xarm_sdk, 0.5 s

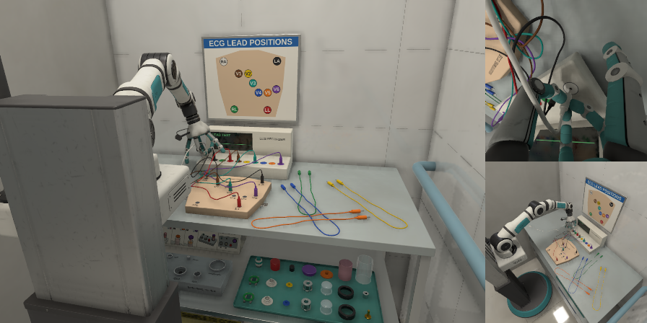R 753 60 81, -3 -33 -94, 100 -1 -3, 8, tips 0 -12 133, 89 -29 145, 7 10 134, -7 10 134, -90 -29 145. Base. Camera -583 -430 570, 91 22 -35, 23 -97 -3
arm.set_servo_cartesian([752.9, 59.8, 80.9, -178.3, 19.1, 89.8])
arm.set_gripper_position(45)
arm.move_thumb(0.0, -11.9, 133.3)
arm.move_index(89.5, -29.4, 145.2)
arm.move_middle(7.2, 10.0, 133.6)
arm.move_ring(-6.9, 10.1, 133.8)
arm.move_little(-89.6, -29.0, 145.0)
base.move(0.0, 0.0, 0.0)

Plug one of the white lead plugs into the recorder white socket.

arm.set_servo_cartesian([752.0, 59.9, 75.6, -178.2, 19.1, 89.8])
arm.set_gripper_position(0)
arm.move_thumb(0.0, -2.9, 126.4)
arm.move_index(89.7, -29.1, 145.2)
arm.move_middle(0.9, 1.8, 126.2)
arm.move_ring(-1.7, 2.0, 126.9)
arm.move_little(-90.0, -28.9, 144.8)
base.move(-0.1, 0.0, 0.0)
